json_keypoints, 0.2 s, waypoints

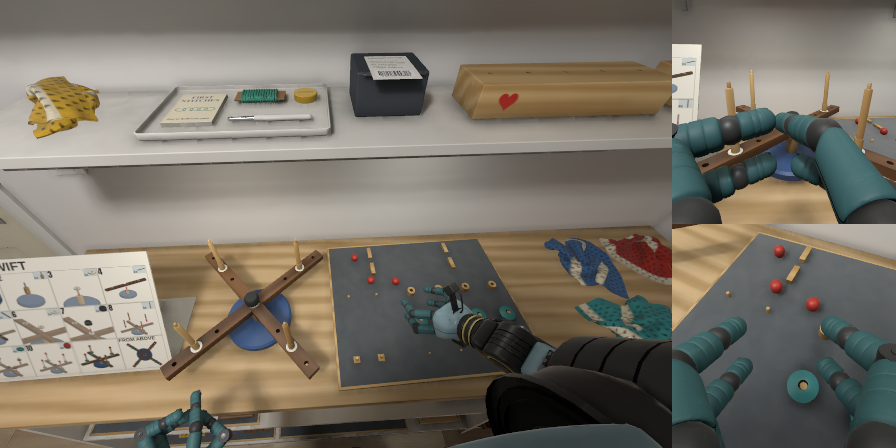R 342 -349 115, 81 12 -57, 12 -99 -3, 54, tips 19 -35 131, 19 35 131, -19 35 131, -19 -34 131. L 319 134 193, 89 -43 16, -43 -90 0, 0, tips 1 0 133, 19 -13 105, -19 -13 106, -19 13 105. Base. Head -24 46. Camera 123 -34 725, 64 -28 -72, -41 -91 0
{"right": {"points": [244.5, -362.7, 184.0, 337.3, -312.0, 116.2, 346.4, -385.5, 114.2], "thumb": [18.6, -35.1, 130.8], "index": [18.6, 35.3, 130.6], "middle": [-18.6, 35.2, 130.6], "ring": [-18.6, -34.5, 130.8]}, "left": {"points": [211.9, 185.1, 173.4, 314.4, 125.0, 192.8, 323.1, 143.1, 192.8], "thumb": [0.9, -0.5, 132.5], "index": [18.6, -12.7, 105.3], "middle": [-18.6, -12.7, 106.0], "ring": [-18.6, 12.7, 105.4]}, "base": [0.0, 0.0, 0.000], "head": [-0.420, 0.799]}

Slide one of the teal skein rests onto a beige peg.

{"right": {"points": [248.9, -369.2, 171.6, 341.6, -334.3, 94.5, 339.7, -408.2, 94.1], "thumb": [18.6, -34.6, 130.8], "index": [18.6, 35.5, 130.7], "middle": [-18.6, 35.5, 130.7], "ring": [-18.6, -34.7, 130.8]}, "left": {"points": [212.0, 185.3, 173.5, 314.5, 125.0, 192.9, 323.3, 143.4, 192.8], "thumb": [0.8, -0.5, 132.5], "index": [18.6, -12.8, 105.2], "ring": [-18.6, 13.1, 105.6]}}
